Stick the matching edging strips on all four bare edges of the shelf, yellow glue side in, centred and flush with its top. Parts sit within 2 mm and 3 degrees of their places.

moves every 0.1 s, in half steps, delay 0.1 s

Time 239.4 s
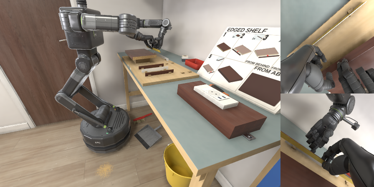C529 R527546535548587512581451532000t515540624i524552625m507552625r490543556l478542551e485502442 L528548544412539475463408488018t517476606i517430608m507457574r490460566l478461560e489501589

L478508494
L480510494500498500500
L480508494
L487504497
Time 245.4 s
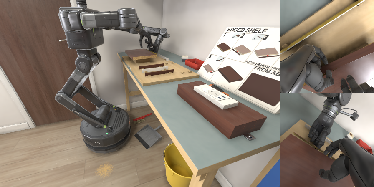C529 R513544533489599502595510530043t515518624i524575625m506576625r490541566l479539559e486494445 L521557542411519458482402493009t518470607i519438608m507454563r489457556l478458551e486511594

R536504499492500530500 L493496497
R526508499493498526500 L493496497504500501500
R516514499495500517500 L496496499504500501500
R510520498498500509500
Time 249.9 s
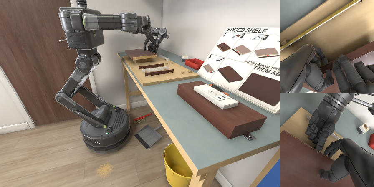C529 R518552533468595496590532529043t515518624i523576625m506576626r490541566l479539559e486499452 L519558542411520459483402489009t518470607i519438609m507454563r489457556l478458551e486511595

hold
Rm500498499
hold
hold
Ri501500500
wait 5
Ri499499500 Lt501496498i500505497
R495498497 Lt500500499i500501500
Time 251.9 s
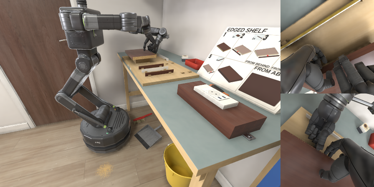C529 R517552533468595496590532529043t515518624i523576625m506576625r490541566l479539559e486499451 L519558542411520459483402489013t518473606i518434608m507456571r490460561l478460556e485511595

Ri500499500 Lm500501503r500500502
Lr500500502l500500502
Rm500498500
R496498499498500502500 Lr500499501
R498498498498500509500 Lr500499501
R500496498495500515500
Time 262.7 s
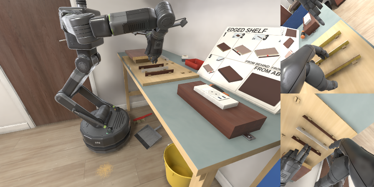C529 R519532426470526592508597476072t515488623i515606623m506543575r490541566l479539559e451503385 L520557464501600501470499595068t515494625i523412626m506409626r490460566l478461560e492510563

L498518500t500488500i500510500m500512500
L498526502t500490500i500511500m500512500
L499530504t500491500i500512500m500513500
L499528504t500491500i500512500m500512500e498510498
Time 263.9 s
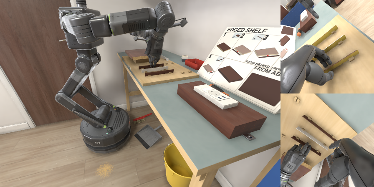C529 R519532426470526592508597476072t515488623i515606624m506543575r490541566l479539559e451503385 L520565464501600502470499596019t515470624i524436625m506436625r490460565l479461559e491514562

Lt500495500i500504501m500505500
Lt500495500i500505500m500505500
Lt500496500i500506500m500505500
Lt500496500i500506500m500505500
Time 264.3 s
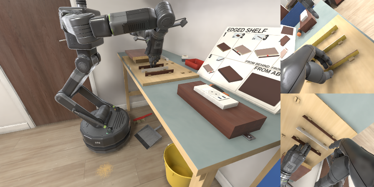C529 R519532426470526592508597476072t515488623i515606624m506543575r490541566l479539559e451503385 L520565464501600502470499596010t515466624i524440626m506442626r490460566l479461560e491514562

Lt500496500i500506500m500505500
Lt500496500i500506500m500504500
Lt500495500m500501500
Lt500497499m500502499
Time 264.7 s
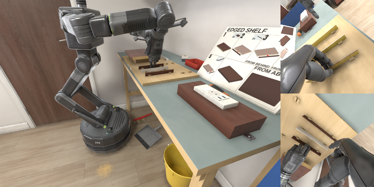C529 R519532426470526592508597476072t515488623i515606624m506543575r490541566l479539559e451503385 L520565464501600501470499596000t515462625i524447626m506447626r490460566l479461560e491514562

Lt500493497i499504498m500504497r500500498l500500499
Lt501489495i498506497m500507496r500500497l500500497
Lt501488496i498506497l501500497
Lr500500497
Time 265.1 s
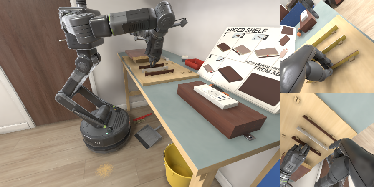C529 R519532426470526592508597476072t515488623i515606624m506543575r490541566l479539559e451503385 L520565464501600502470499596000t515461624i524448626m507448625r490460564l478461558e491514562

R497498507t500508502i500492502 L498496502r500500497l501499497
R488506531t500514502i500486502 L499484504
R478518562t500515500i500483497 L498472509r500500497l500500498
R470524584t500512495i500488493 L493458516500500498500r500499497l500500498
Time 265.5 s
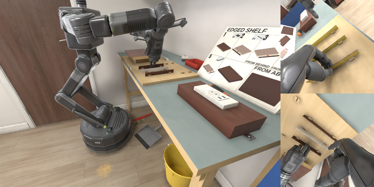C529 R518533429470526592508597476056t515498625i515594625m506543575r490541566l479539559e449504384 L520564464501600502470499596000t515460624i524448626m507448625r490460561l479460555e492513563

R471526588t500511488i500489485 L489452525498500498500
R473526585t501511484i501489486 L486452531491500498500
R474528583t501510487i501490490 L484456540485500497500t501489496r500499498l500499498
R476526582t501511493i501491497e503510504 L477464548478498494500
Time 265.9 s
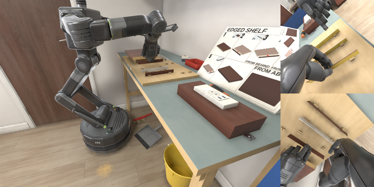C529 R512538446470526592509597476032t516514611i516577609m506543575r490541566l479539559e448507384 L518555469503600498470502595000t515460624i524448626m507448625r490459558l479460553e492510571

R474524583t500503498i500500499m500500499 L470468555474498491500
R476524581t500505499i500497499m500500497r500500499l500500499 L468474562470500492500r499499499l500499499
R477526576t500502500i500498500m501500500r500500501l500500501 L468476562467500490500e466524601
R480526570t501503500m500500501 L477484546476500495500
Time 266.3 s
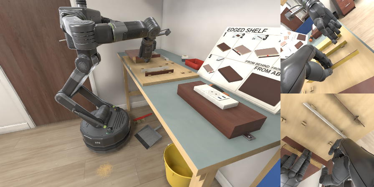C529 R508544461470526592509597476022t516521606i517572607m506543573r490541565l479539559e449510385 L513549478508598480470521593000t515460624i524448626m507448625r490458556l478459551e487514590

R481522559500500498500t501502500l500500501
R484520550i500498499r500499500
R488518539t500504498i501495498m500500497r500500498l500500498
R491510524t500499500i500499500m501500500r500500499l500500499
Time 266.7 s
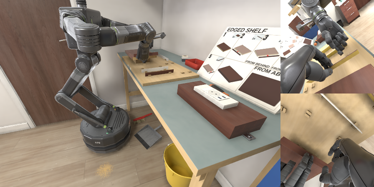C529 R505548471470526592509596475018t517524606i517570608m506543574r490540566l479539560e451512387 L511548482510596473471529591000t515460624i524448626m507448625r489458556l478458551e485515594

Rt500499500i500501501m500500501 L498498502
Rt500499501r500500501l500500501
hold
Ri500501500
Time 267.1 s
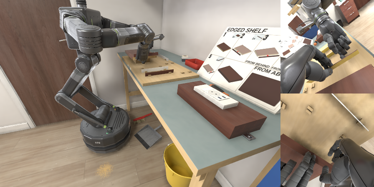C529 R504550474470526592509597476017t517524606i517569608m506543575r490540566l478539560e452513387 L511548482510596473471528591000t515460624i524448626m507448625r489458556l478458551e485515594

R499498504
R497500513498500500500
R494500520496500499500
R493500524494498499500
R492500522
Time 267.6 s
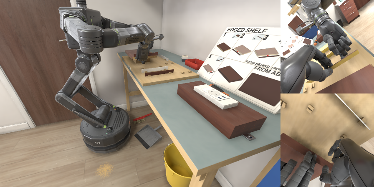C529 R503550476470528591509596474018t517524607i517570608m506543575r490540566l478539560e453513388 L512548482510596473471528591000t515460624i524448626m507448625r489458556l478458551e485515594

R492502522496500499500
R494500520496500499500
hold
R499498504
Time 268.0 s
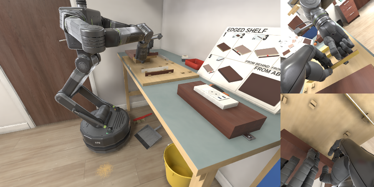C529 R502551480469531590510595471018t517524607i517570608m506543575r490540566l478539560e455513390 L512548482510596473471528591000t515460624i524448626m507448625r489458556l478458551e485515594

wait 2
R498498500t500501500i500499500
Rt500504499i500496499m500500498r500500498l501500499 Lt502489496r500499500
R498498500t500505500i500495500m500500499r500500501l501500500
Rt500509500i500495500r500500501
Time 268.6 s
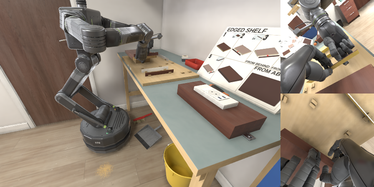C529 R502551480469531590510595471016t517525606i517569607m506543574r490540566l479539559e455513390 L512548482510596473471528591000t515460624i524448626m507448625r490458556l478458551e485515594

Ri501496500m500500501r500500501
Rt501500500i501495500
Rt500495499i500498499
Rt500498498i500496498m500500498r500500498l500500498
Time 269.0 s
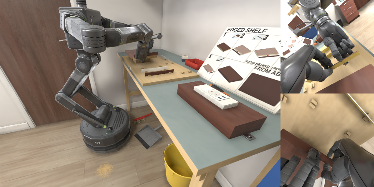C529 R502551480469531590510595471008t517531607i518564608m506543574r490540566l479539560e455513390 L512548482510596473471528591000t515460624i524448626m507448625r490457556l478458551e485515594

Rt500501498i500498498m500500497r500500497
Rt501504499i501496499m500500497r500500497l500500497
Rm500500497r500500497
Rt501504499i501495498m500500497r500500497l500500498
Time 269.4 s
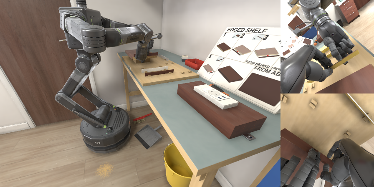C529 R502551480469531590510595471008t517530606i518562607m506543571r490540563l479539557e455513390 L512548482510596473471528591000t516460624i524448625m507448625r490457556l478458551e485515594

Rt501505498i501494497m500500497r500500497l500500498
Ri501493497m500500497l500501498
Rt500505498r500501498l500501498
Rm500501498 Lt501494498i499503499m499503499
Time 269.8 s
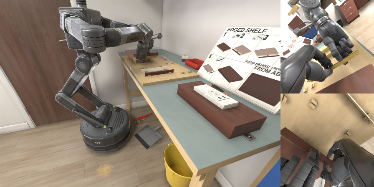C529 R502551480469531590510595471008t518530606i518562608m506543567r490540560l479540554e455513390 L512548482510596473471528591000t515461624i524448625m507448625r490457556l478458551e485515594

Lt500499500i500499500m500501500
Ri501493497r500501499l500501499 Lt500501500m500499500
Lt500502500i500498500m500498500
Lt500502500i500498500m500497500
Lt500503500i500497500m500497500
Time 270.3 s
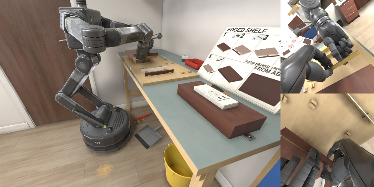C529 R502551480469531590510595471008t518530607i518562608m506544566r490542558l478541553e455513390 L512548482510596473471528591001t515462624i524447625m507446626r490457556l478458551e485515594

Lt500509500i500490500m500491500r500502503l500501503
Lt500516499i500487500m500486499r501503504
Lt500519499i500486500m500486500r500500505l501502506
Lt500517499i500491500r500500504l501501504
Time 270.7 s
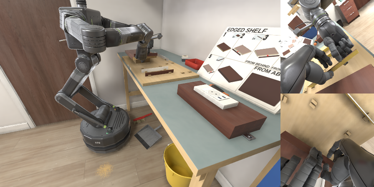C529 R502551480469531590510595471008t518530607i518562608m506544566r490542558l478541553e455513390 L511548482510596473471528591019t515471624i524438625m507437625r490459559l478459553e485515594

Rt500506496i501492496m500500499r499501499 Lt499509500r500500502l500500503
Lt500497501r500500502l500500502
Rt500507496m500501498r500501498l500500499 Lt500493501r500500502
Lr500500502
